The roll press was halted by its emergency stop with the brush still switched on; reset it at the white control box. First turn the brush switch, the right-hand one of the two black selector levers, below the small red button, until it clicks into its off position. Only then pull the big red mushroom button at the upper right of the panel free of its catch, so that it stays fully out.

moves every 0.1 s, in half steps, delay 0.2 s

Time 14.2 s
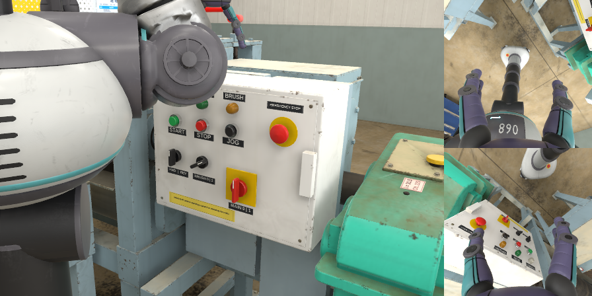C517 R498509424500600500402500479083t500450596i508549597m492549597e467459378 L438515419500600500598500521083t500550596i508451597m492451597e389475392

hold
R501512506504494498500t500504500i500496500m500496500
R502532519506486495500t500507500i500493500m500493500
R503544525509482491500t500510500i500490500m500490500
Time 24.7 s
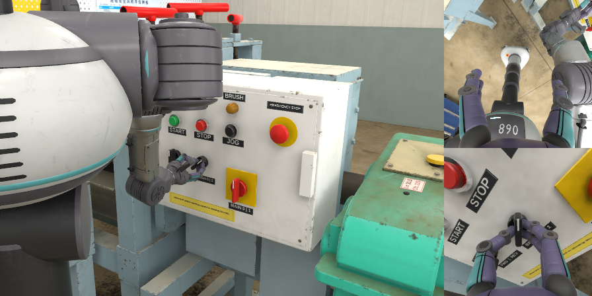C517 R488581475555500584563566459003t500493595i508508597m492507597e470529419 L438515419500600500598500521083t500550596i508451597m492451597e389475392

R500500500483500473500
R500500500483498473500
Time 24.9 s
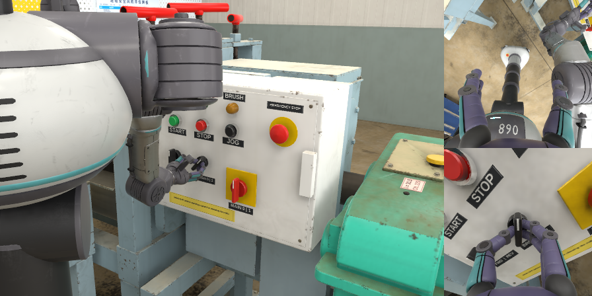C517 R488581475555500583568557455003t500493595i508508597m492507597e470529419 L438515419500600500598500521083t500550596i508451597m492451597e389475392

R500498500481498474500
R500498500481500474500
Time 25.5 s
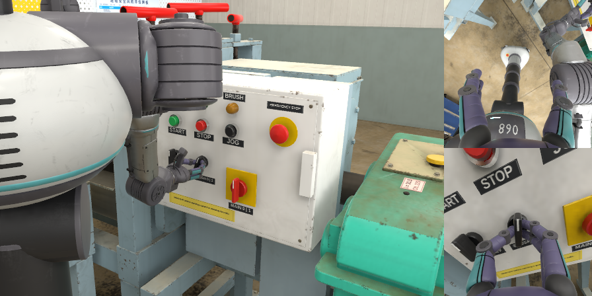C517 R488581475555500584581526447003t500493595i508508597m492507597e469529419 L438515419500600500598500521083t500550596i508451597m492451597e390475392

R500498500486500480500
R500498500489500481500
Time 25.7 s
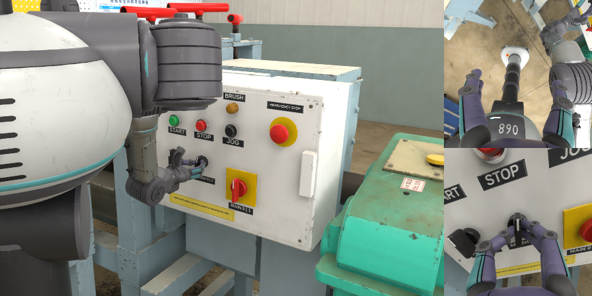C517 R488581475555500584582516446003t500493595i508508597m492507597e468529418 L438515419500600500598500521083t500550596i508451597m492451597e390475392

R500500500490500483500
R500500500491500486500
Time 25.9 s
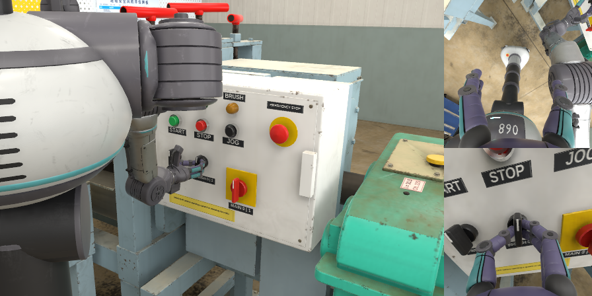C517 R488581475555500584583508445003t500493595i508507597m492507597e468529418 L438515419500600500598500521083t500550596i508451597m492451597e390475392

hold
hold
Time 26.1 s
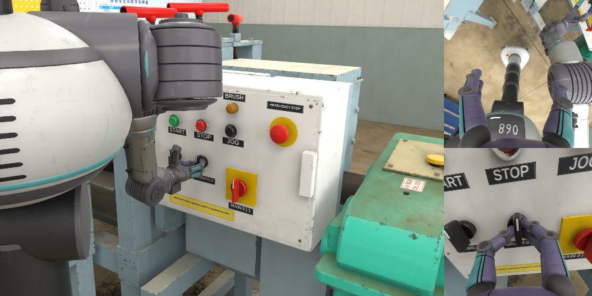C517 R488581475555500583583501445003t500493595i508507597m492507597e467529418 L438515419500600500598500521083t500550596i508451597m492451597e390475392

Rt500519488i500482490m500483491
Rt500507497i500493498m500494498
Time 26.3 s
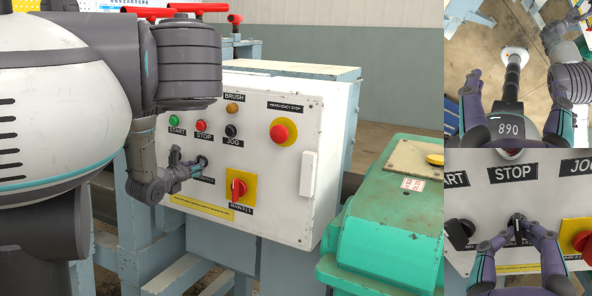C517 R488581475555500583583500445003t500493595i508507597m492507597e467529418 L438515419500600500598500521083t500550596i508451597m492451597e390475392

Rt500499500i500501500m500501500
hold
hold
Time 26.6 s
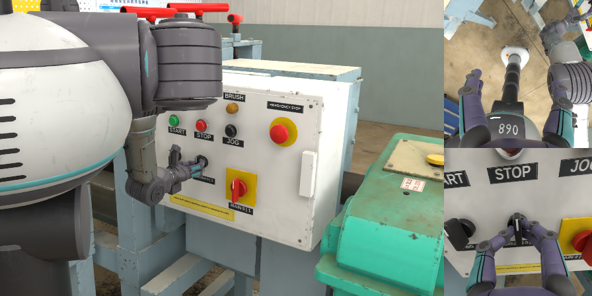C517 R488581475555500583583501445006t500491595i508509597m492508597e467529418 L438515419500600500598500521083t500550596i508451597m492451597e390475392

Rt500500499i500501500m500500499
R502498499499500498500t500497500i500503500m500502500
Rt500492500i500508499m500508499
R500500500t500487501i500510500m500511500
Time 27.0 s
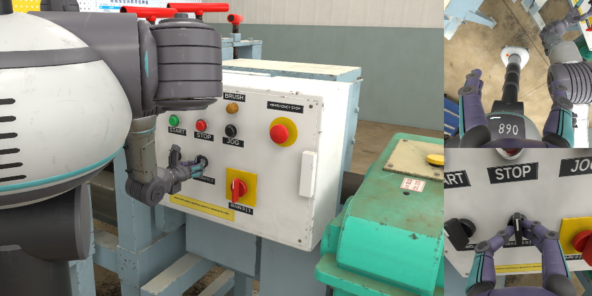C517 R488581475555500584584500445008t500490595i508510597m492509597e467529418 L438515419500600500598500521083t500550596i508451597m492451597e389475392

Rt500486501i500512500m500513500
Rt500487500i500512500m500512500
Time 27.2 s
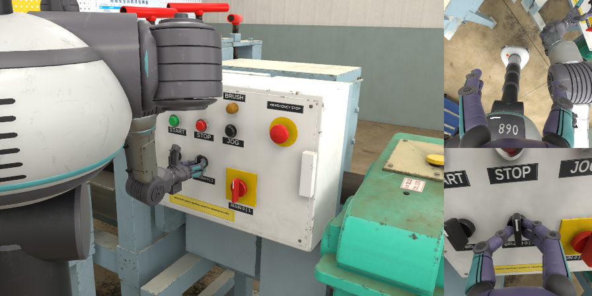C517 R488581475555500584584500445015t500486595i508513597m492512596e467529418 L438515419500600500598500521083t500550596i508451597m492451597e390475392

Rt500488500i500512500m500512500
Rt500489500i500512500m500512500
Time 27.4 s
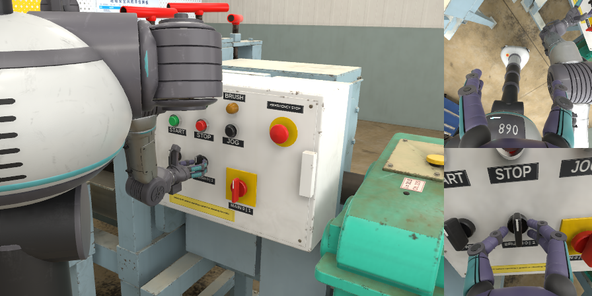C517 R488581475555500584584500445031t500478596i508520597m492520597e467529418 L438515419500600500598500521083t500550596i508451597m492451597e390475392

Rt500493500
hold
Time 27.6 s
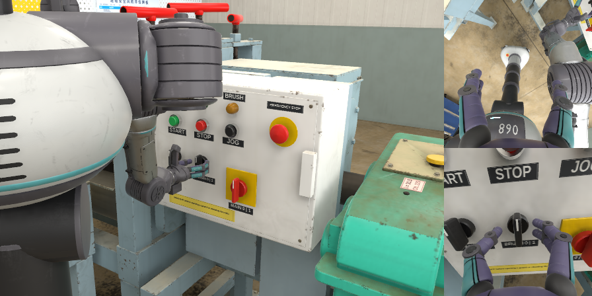C517 R488581475555500583583500445044t500471596i508526597m492526597e467529418 L438515419500600500598500521083t500550596i508451597m492451597e390475392

Rt500499500
hold
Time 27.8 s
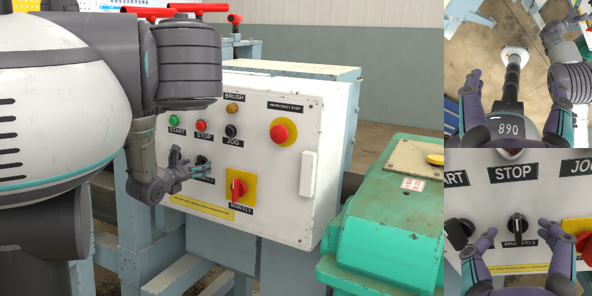C517 R488581475555500583583500445054t500466596i508532597m492532597e467529418 L438515419500600500598500521083t500550596i508451597m492451597e390475392

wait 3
R499498498
R494498492
R489498485
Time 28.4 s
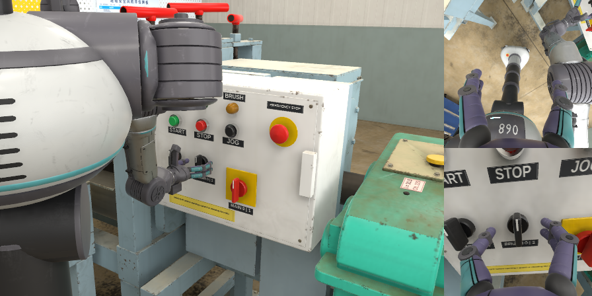C517 R488581475555500583583500445056t500466596i508533597m492533597e467529418 L438515419500600500598500521083t500550596i508451597m492451597e390475392

R487498482e498492501
R487498482e502494504
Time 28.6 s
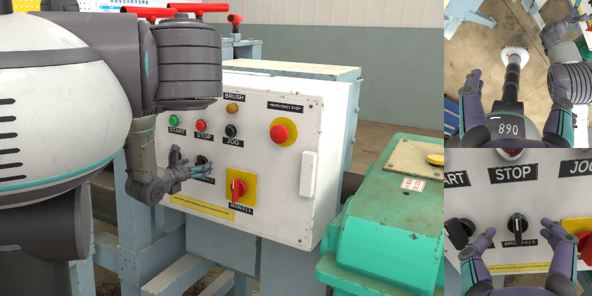C517 R487581474555500583583500445056t500466596i508533597m492533597e466529418 L438515419500600500598500521083t500550596i508451597m492451597e390475392

R489500481e501494502
R488500484e497494499
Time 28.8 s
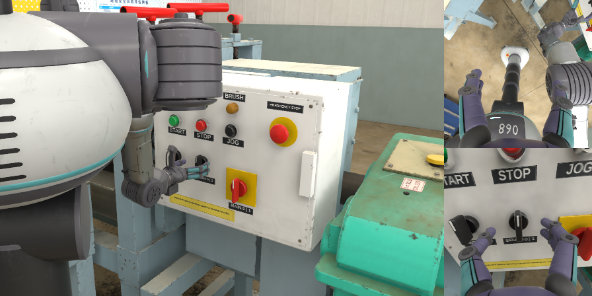C517 R486580472555500583583500445056t500466596i508533597m492533597e467528418 L438515419500600500598500521083t500550596i508451597m492451597e390475392

Re500498500
hold
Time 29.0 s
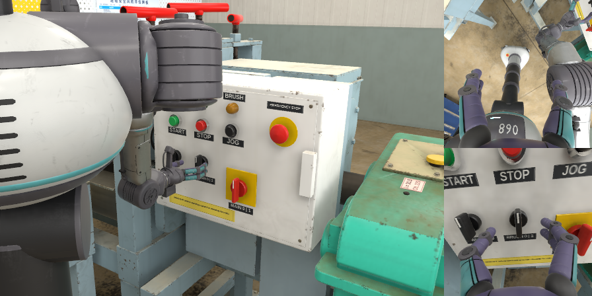C517 R485581470555500583583500445056t500466596i508533597m492533597e466527418 L438515419500600500598500521083t500550596i508451597m492451597e390475392

hold
R499496489
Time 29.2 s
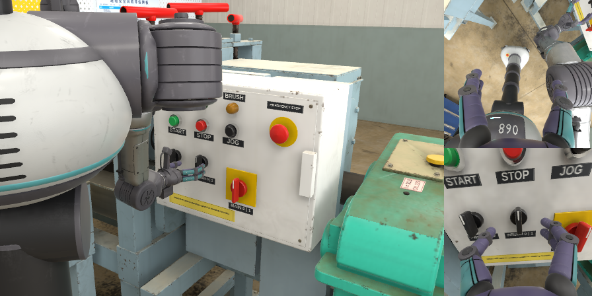C517 R484580469555500583583500445056t500466596i508533597m492533597e466527418 L438515419500600500598500521083t500550596i508451597m492451597e390475392

R501492479
R508486474e503480507
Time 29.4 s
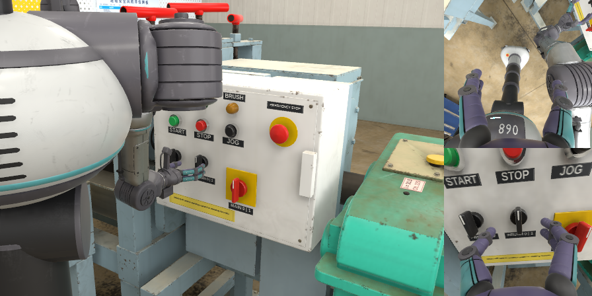C517 R484580469555500583583500445056t500466596i508533597m492533597e466527418 L438515419500600500598500521083t500550596i508451597m492451597e390475392

R513484472e511476510
R518480472e511474510
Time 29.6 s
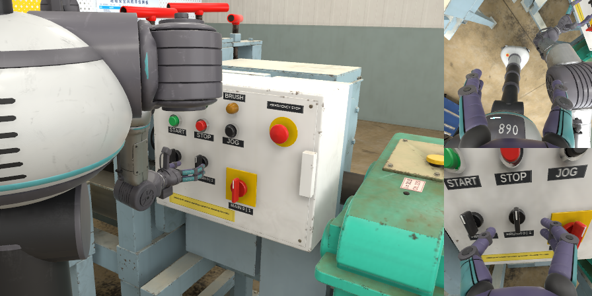C517 R484579467555500584584500445056t500466596i508533597m492533597e466525419 L438515419500600500598500521083t500550596i508451597m492451597e389475392

R521476470
R527474468
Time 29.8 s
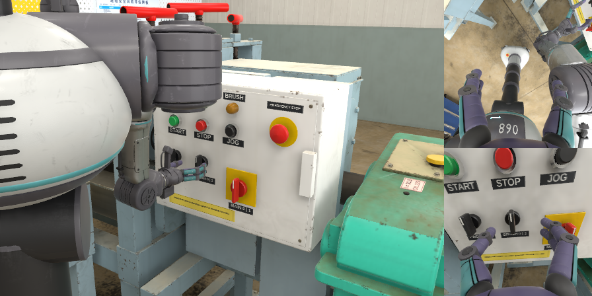C517 R486578463555500584584500445056t500466596i508533597m492533597e467522420 L438515419500600500598500521083t500550596i508451597m492451597e390475392

R531470468
R536470468
